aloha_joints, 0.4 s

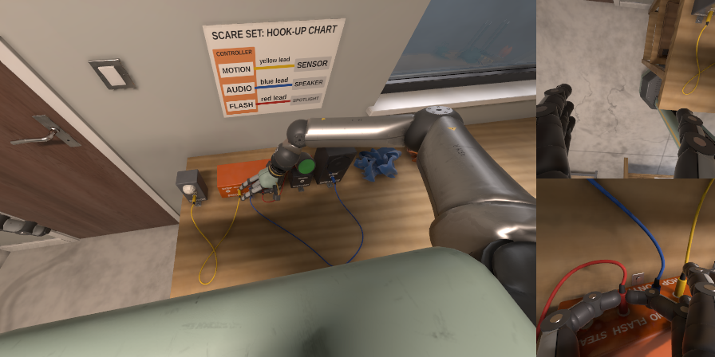R joints 79 36 -100 105 -56 -7 62, 485 -48 47, 4 36 -93, -7 93 35, 4, tips 0 -15 130, 23 78 146, 0 7 131, -23 78 145. L joints 23 129 -14 129 -75 36 -149, 307 468 336, 0 0 -100, 0 -100 0, 126, tips 0 76 145, 23 -74 147, 0 -74 147, -23 -74 147. Torso joints 749. Base. Head -10 55. Camera 123 -12 665, 56 -10 -82, -17 -99 0
[0.399, 2.257, -0.246, 2.249, -1.312, 0.622, -2.606, 1.00, 0.000, 0.076, 0.145, 0.023, -0.074, 0.147, 0.000, -0.074, 0.147, -0.023, -0.074, 0.147, 1.387, 0.620, -1.737, 1.839, -0.986, -0.118, 1.085, 0.03, 0.000, -0.015, 0.130, 0.023, 0.078, 0.146, 0.000, 0.007, 0.131, -0.023, 0.078, 0.145, 0.749, 0.000, 0.000, 0.000, -0.172, 0.961]

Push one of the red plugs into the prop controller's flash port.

[0.407, 2.258, -0.252, 2.253, -1.313, 0.623, -2.608, 1.00, 0.000, 0.076, 0.145, 0.023, -0.074, 0.147, 0.000, -0.074, 0.147, -0.023, -0.074, 0.147, 1.389, 0.623, -1.732, 1.844, -0.986, -0.114, 1.086, 0.00, 0.000, 0.004, 0.115, 0.023, 0.077, 0.146, 0.000, -0.021, 0.106, -0.023, 0.078, 0.145, 0.750, 0.000, 0.000, 0.000, -0.171, 0.961]
